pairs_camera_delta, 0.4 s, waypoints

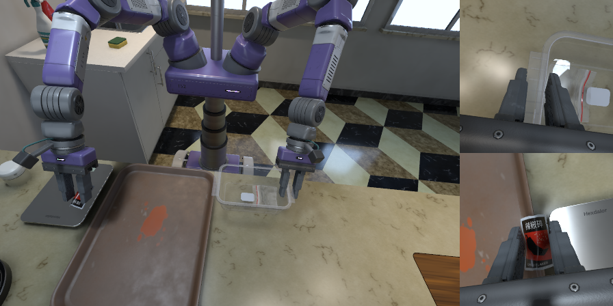R -373 103 536, -10 92 38, -99 -11 1, 33. L 164 109 612, -14 96 26, -99 -14 -2, 25. Camera 603, 7 -69 -72

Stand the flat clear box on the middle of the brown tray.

R: position x=+0 y=+0 z=+0 rotation rx=-0.2 ry=+0.0 rz=+0.0 | L: position x=-155 y=+29 z=-41 rotation rx=+0.0 ry=+0.2 rz=+0.3 grip=-25
